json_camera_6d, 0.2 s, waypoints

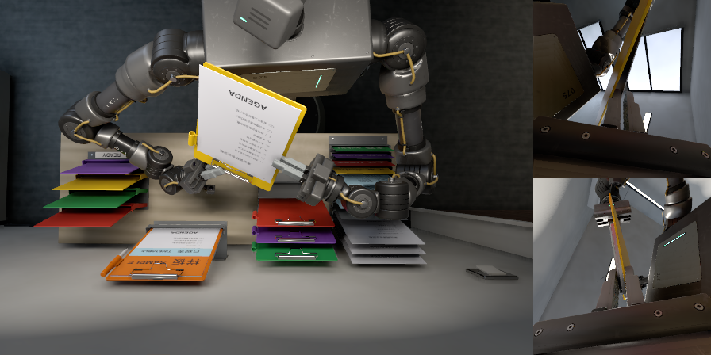R -121 -24 918, 76 -15 -63, 35 -72 60, 12. L 28 -37 796, -90 -44 -3, -37 79 -48, 6. Base. Camera 2106, -1 -4 -100
{"right": {"position": [-0.121, -0.024, 0.918], "rotation": [0.549, 0.674, 0.494, 0.351, -0.723, 0.596], "gripper": 0.012}, "left": {"position": [0.028, -0.037, 0.796], "rotation": [-0.240, 0.418, 0.876, -0.373, 0.793, -0.481], "gripper": 0.006}, "base": [0.000, 0.000, 0.000]}

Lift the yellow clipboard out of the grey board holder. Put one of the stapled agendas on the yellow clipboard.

{"right": {"position": [-0.121, -0.025, 0.917], "rotation": [0.552, 0.671, 0.495, 0.352, -0.726, 0.591], "gripper": 0.000}, "left": {"position": [0.042, -0.031, 0.789], "rotation": [-0.244, 0.418, 0.875, -0.371, 0.794, -0.482], "gripper": 0.008}, "base": [0.000, 0.000, 0.000]}
